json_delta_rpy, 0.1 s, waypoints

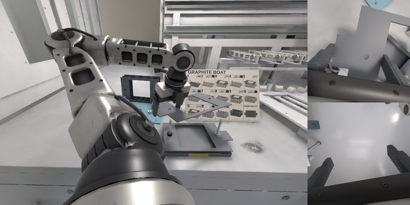R 160 -554 1023, 0 0 -100, 0 100 0, 110. L 204 478 1011, -6 29 -95, 98 22 0, 92. Base. Head 77 28. Camera 61 89 1260, 20 86 -47, 97 -23 0

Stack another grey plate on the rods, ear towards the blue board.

{"right": {"position": {"x": -1.0, "y": 0.5, "z": 0.3}}, "left": {"position": {"x": 0.2, "y": 7.0, "z": -12.7}, "rotation": {"roll": 1.9, "pitch": -0.5, "yaw": -6.6}, "grip": 0.75}, "base": {"forward": -0.1, "left": 0.0, "turn_left": 0.0}, "head": {"pan": -0.1, "tilt": 0.0}}
